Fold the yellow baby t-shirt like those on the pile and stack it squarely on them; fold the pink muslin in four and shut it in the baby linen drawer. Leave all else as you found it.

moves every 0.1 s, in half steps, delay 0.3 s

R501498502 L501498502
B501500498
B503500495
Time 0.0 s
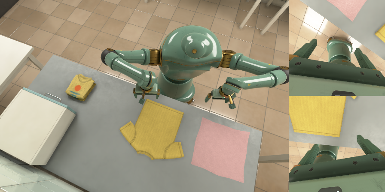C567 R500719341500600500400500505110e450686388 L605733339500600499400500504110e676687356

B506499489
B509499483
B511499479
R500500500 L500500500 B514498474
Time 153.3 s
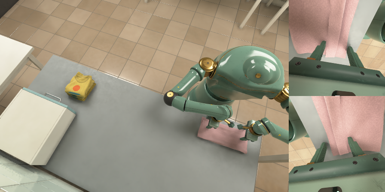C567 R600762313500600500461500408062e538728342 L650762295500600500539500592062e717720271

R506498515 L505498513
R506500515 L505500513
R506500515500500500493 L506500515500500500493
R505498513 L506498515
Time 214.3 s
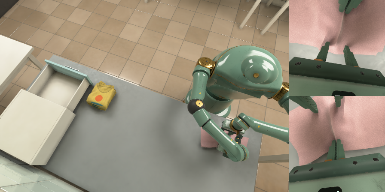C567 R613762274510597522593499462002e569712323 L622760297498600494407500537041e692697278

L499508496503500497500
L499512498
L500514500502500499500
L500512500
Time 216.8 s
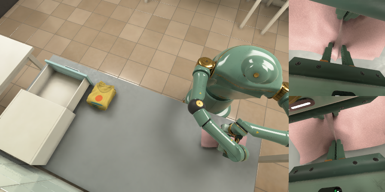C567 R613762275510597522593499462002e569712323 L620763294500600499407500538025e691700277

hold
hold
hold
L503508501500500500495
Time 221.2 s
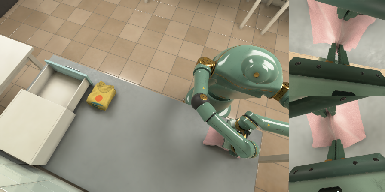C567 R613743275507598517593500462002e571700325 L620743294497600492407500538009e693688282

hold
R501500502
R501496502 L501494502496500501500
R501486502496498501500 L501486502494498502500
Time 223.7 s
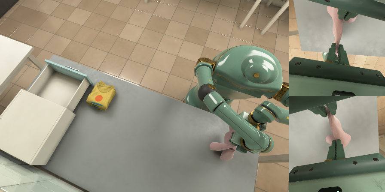C567 R610717275506600508585499448002e576685331 L621717293491598485415501552009e696679287

R485482506489532500500e467504513 L503482490487532501500
R485484506487532501500e470500512 L500482489487532501500
R486484508487532501500 L500484489488532498500
R486482508488530498500 L500482489488530498500
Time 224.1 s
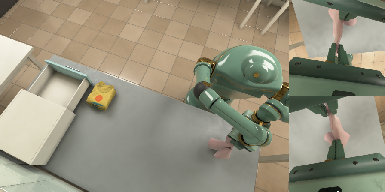C567 R607713276506600499572495431002e570684334 L622714291487597480428505569009e698680286

R488482507490528497500 L499482487488528498500
R490482506490528497500 L500482489488528498500
R490482506490526497500 L500482489488526498500
R490480506490524497500 L497480488490524497500
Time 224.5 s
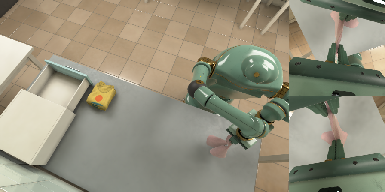C567 R604710277505599489554488417002e563684337 L622710288482595475446512583009e698683284

R490480506490524497500 L497480488490524496500
R490482506490524497500 L496482489490524496500
R491482506492524497500 L496482489490522496500
R491482504492522497500 L495482487490522496500
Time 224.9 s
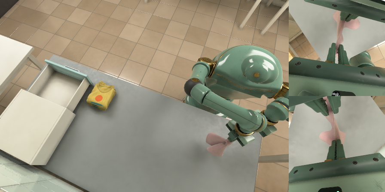C567 R602706278504598481537481409002e559684339 L621706286478593472463519591009e698684283

R491482504490522496500 L495482487490522497500
R491482506490522496500 L495482487492522497500
R491482506491522495500 L495484487491522495500
R493484503492522497500 L495484487491520495500
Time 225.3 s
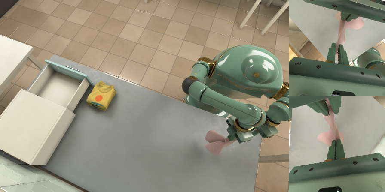C567 R600703279503596474520474406002e557683341 L620703283477592469480527594009e697685283

R493484503492520497500 L495484487491520495500
R493484503491518495500 L493484488491518495500
R493486503491518495500 L493486488491518495500e493498503
R494488502494518496500 L493486488491518495500e500494504
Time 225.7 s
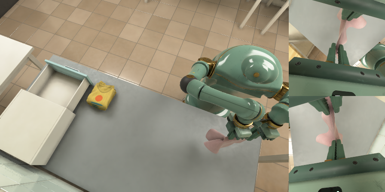C567 R598699280501594467503467406002e555683343 L619699280474591467497533594009e695686283

R494486502494518496500 L496486489491516495500e500494504
R494486502492516497500 L496486491492514497500e495494504
R494488502492514497500 L494488490492514497500
R494490502494514496500 L493488488494514496500
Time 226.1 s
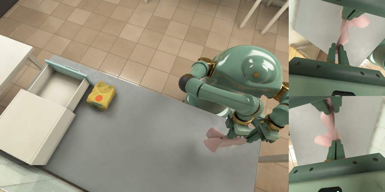C567 R596697280500592462489462408002e553683345 L617697277473590466511538592009e693686283

R494490502496514495500 L494488491494512496500
R496490501496512495500 L495490493494510496500e493494505
R496492501495512498500 L495490493494510496500e498494505
R497494503495510498500 L497490493495510498500e500492504
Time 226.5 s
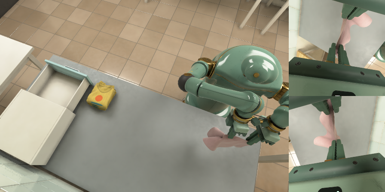C567 R595694280498590457478458412002e552683346 L616694274472589465523542588009e691686284

R499492503497508497500 L498492494495508498500e499496503
R499494503499506498500 L499494496497504497500e496500501
hold
L500500500500500500500
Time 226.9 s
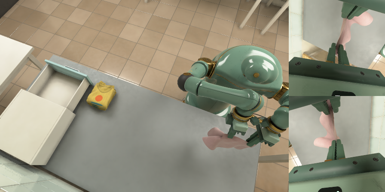C567 R595693280497589454469455416002e551683346 L614692273472589464531544584009e690685285

hold
hold
L503498501
hold
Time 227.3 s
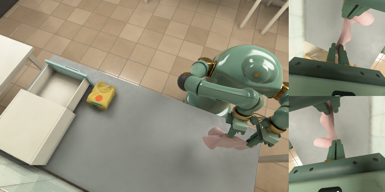C567 R594692280497588453466455417002e552682346 L614692272472589463534545583009e689685285

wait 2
R501500508498500501500 L505500507
R504502516 L506500515498500501500
R505502524 L509500522
R507504527498500501500 L508502527498500501500
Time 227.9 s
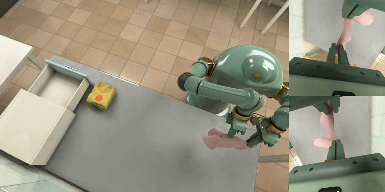C567 R595692280497588453466455417002e552682346 L614692272472589463534545583009e689685285

R508504531 L510504530498498501500
R510506535 L511506532
R511506539499500503500 L512506536498500501500
R509506539 L513506538496500501500
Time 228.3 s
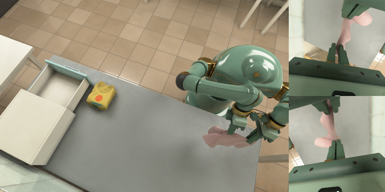C567 R596693284496587451466453418002e549683348 L615693277471588462534547582009e691684285

R510506541498500501500 L514506540
R511506543498500501500 L514506542498498501500
R511506543499500503500 L514506542
R513506542499500503500 L514506542497500499500
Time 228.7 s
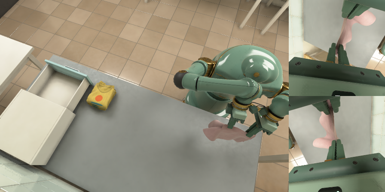C567 R598694292496587450467452419002e547683350 L617694284470587460533549581009e694682285

R511508543498500501500 L514506542497500499500e509492505
R510506541498500501500 L514506540498500501500
R509506539499500503500 L512506536498500501500
R510506537499500503500 L513504533498498501500
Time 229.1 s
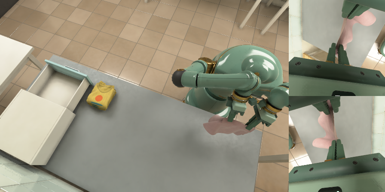C567 R601696300495585448467450420002e545683352 L620696293470586458533550580009e697679287

R510506535 L513504532498498501500
R506506530 L511506528
R505504524498500501500 L509504522497500499500
R504502520 L507502519
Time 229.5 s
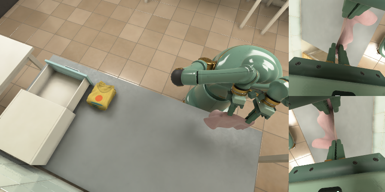C567 R603697308494584447468448421002e544683354 L622697300469585457532552579009e698677289

hold
R500500506
hold
hold
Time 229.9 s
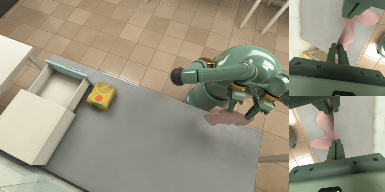C567 R604698312494584445468447422002e543683354 L623698304469584456532553578009e699675290

hold
hold
hold
hold
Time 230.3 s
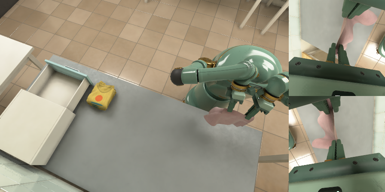C567 R604698312495584446468447422002e543683354 L623698304469584456532553578009e699674291

B500498500
B500494500
B500490500
B499485500
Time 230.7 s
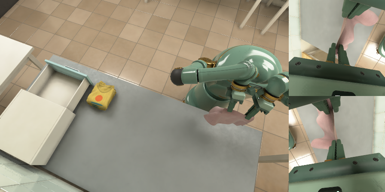C567 R604698312494584446468447422002e543683354 L623698304469584456532553578009e699674291

B499481500
B499477500
B499473500
B499469500
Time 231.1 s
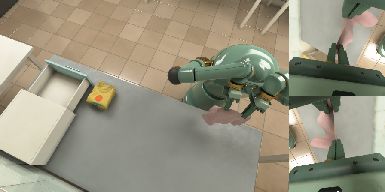C567 R600698314494584446468447421002e540683356 L619698306469584456532553578009e695674292

B499465500
B499461500
B498458500
B498455499
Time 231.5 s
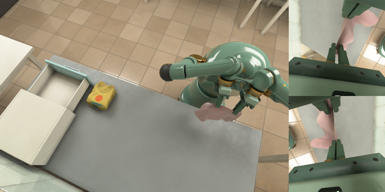C567 R589698319494584446468447422002e529683361 L608698312469584456532553578009e685674297

B498451499
B498448500
B498445500
B498443500
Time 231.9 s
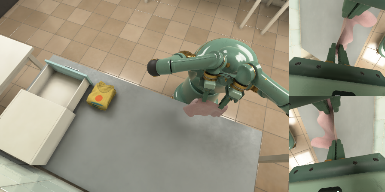C567 R572698327494584446468447422002e513683368 L591698319469584456532553578009e669674304

B498440500
B498437500
B498435499
B498434499
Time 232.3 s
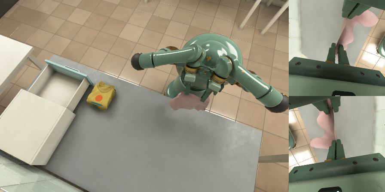C567 R550698337494584446468447422002e492683378 L569698329469584456532553578009e647674314

B498433500
B498431500
B497429500
B497429500
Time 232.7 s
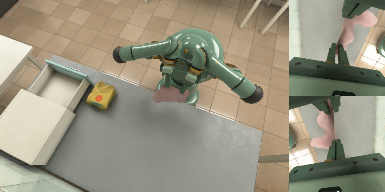C567 R524698349494584446468447422002e467683390 L543698341469584456533553578009e622674325

B497429500
B498428500
B498427499
B497427499
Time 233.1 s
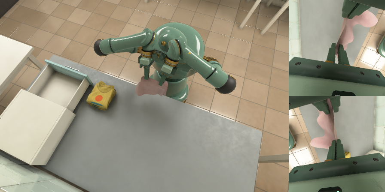C567 R497698362494584446468447422002e440683402 L516698354469584456533553578009e595674338

B497429500
L505498502 B498429500
B498430500
B497430500
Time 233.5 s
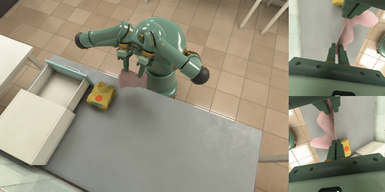C567 R468698375494584446467447422002e411683415 L487698367469584456533553578009e567674351

B497432499
B498434499
B498436500
B498438500
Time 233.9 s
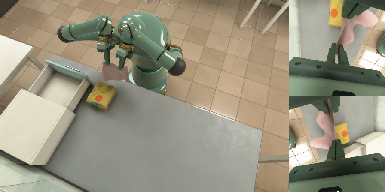C567 R441698387494584446468447422002e384683428 L460698380469584456533553578009e539674364

B498440500
B498442500
B498446500
B498449499
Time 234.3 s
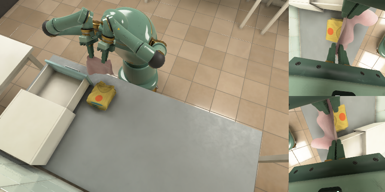C567 R416698399494584446467447422002e359683440 L436698391469584456533553578009e514674375

B498452499
B498454500
B499458500
B499462500
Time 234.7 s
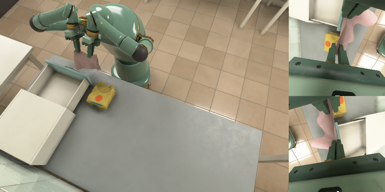C567 R396698409494584446467447422002e337683450 L415698401469584456533553578009e493674385

B499466500
B499469500
B499473500
B499478500
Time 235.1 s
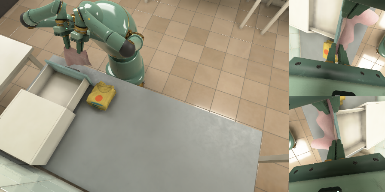C567 R380698416494584446467447422002e321683458 L399698408469584456533553578009e476674393

B499482500
B499485500
B500490500
B500494500
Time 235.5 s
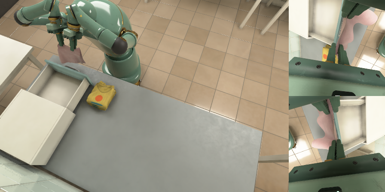C567 R370698420494584446467447422002e310683462 L389698413469584456533553578009e465674398

hold
hold
hold
hold
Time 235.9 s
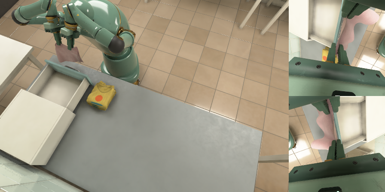C567 R366698422494584446467447422002e306683465 L385698414469584456533553578009e461674400

R501498502 L501498502
R501498502 L501498502
hold
hold
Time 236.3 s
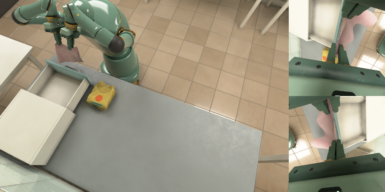C567 R366698422494584446467447422002e306683465 L385698414469584456533553578009e461674400

hold
hold
hold
hold
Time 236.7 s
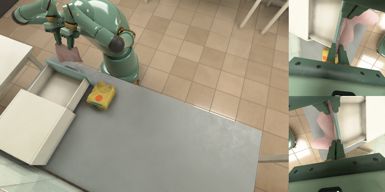C567 R366698422494584446467447422002e306683465 L385698414469584456533553578009e461674400

hold
R496506500 L499506498
R492514497 L496514495500498500500
R489520494 L493520492
R487524494503498501500 L490524491
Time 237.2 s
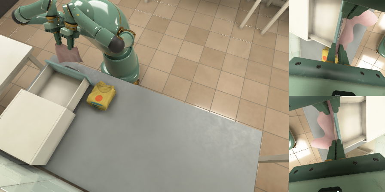C567 R366698422494584446467447422002e306683465 L385698414469584456533553578009e461674400

R486526491 L489526489502500499500
R484528487502500499500 L488528485
R483530485504502499500 L486530482502500499500
R483530483 L486532480504498499500
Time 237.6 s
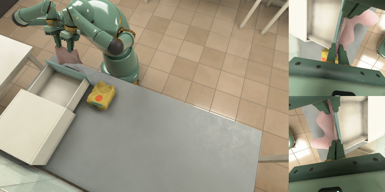C567 R364703420494584447468448421002e304686464 L383703413469584456532553579009e459677398

R483530479504500499500 L485530478504498499500
R482530477504500499500 L486528475504500499500
R481528473506500498500 L484528470505500496500
R479526470507500497500 L482528466507500495500e486540480
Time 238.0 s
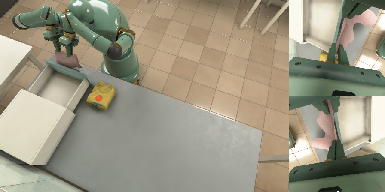C567 R361709416495585448467450420002e301691463 L380710409470586459532550580009e457682395

R478526466509500496500 L482526464507500497500
R479526463510500498500 L481526462507498497500
R482522464508500499500 L483522462509498496500
R482520464507502497500 L483520462509500496500
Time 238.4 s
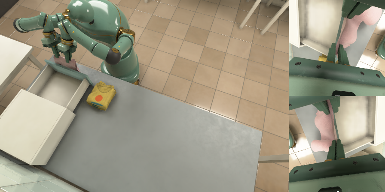C567 R357715410497588452467454418002e299697462 L376716402472588463534545582009e454689391

R481520462509502496500 L483520462509500496500
R481518462511500496500 L484518461509500496500
R483516464511500496500 L485516463509500496500
R484516465509500496500 L485516463507500497500
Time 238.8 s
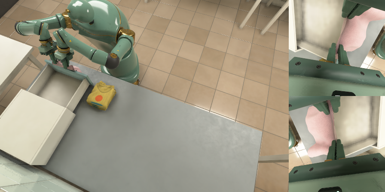C567 R353720402499591459465461415002e298701460 L372720394474592469535538585009e451696388

R485518467507500497500 L487520467507498497500
R486522471506500498500 L488520470507498497500e481528497
R489524477506500498500 L490522476506500498500
R489522478506500498500 L491524478504500499500
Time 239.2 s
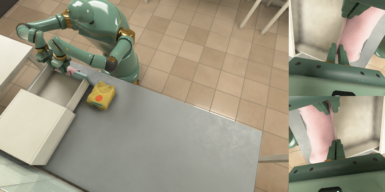C567 R349724394502594466464469412002e300703457 L368724386477594476536531588009e448701387

R491522482 L492524480504500499500
R491522484504500499500 L495520483504500499500
R493518488 L497518486
R496514491503500501500 L496514491501498497500
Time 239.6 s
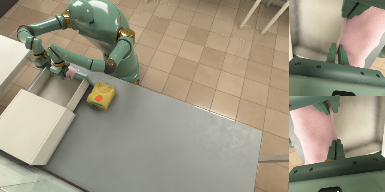C567 R347729389504595470464474411002e301706455 L366729381479596480536526589009e445706386

R499508496 L498508494
L501500497500500500500
R498500501 L503498501
hold
